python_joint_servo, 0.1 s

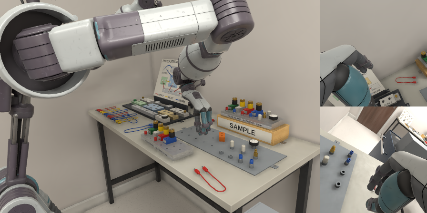R joints 115 32 -124 106 -87 101 -4, 580 -215 974, -8 -4 -100, -29 -96 6, 18, tips 21 39 153, 33 77 155, 9 77 155. L joints 91 35 -45 102 52 -105 45, 752 159 1326, 1 0 -100, -100 0 -1, 119, tips 22 14 152, 30 -130 154, 6 -130 154. Torso joints 534. Camera -126 -869 1372, 58 76 -29, 78 -62 -7
right.servo_j([2.009, 0.564, -2.160, 1.847, -1.519, 1.767, -0.076])
right.gripper.move(0.018)
right.move_thumb(0.021, 0.039, 0.153)
right.move_index(0.033, 0.077, 0.155)
right.move_middle(0.009, 0.077, 0.155)
left.servo_j([1.583, 0.613, -0.779, 1.778, 0.909, -1.831, 0.782])
left.gripper.move(0.119)
left.move_thumb(0.022, 0.014, 0.152)
left.move_index(0.030, -0.130, 0.154)
left.move_middle(0.006, -0.130, 0.154)
torso.move(0.534)

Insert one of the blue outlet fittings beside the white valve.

right.servo_j([2.034, 0.635, -2.197, 1.814, -1.572, 1.755, -0.168])
right.move_index(0.034, 0.077, 0.155)
left.servo_j([1.589, 0.612, -0.777, 1.777, 0.911, -1.834, 0.781])
torso.move(0.533)
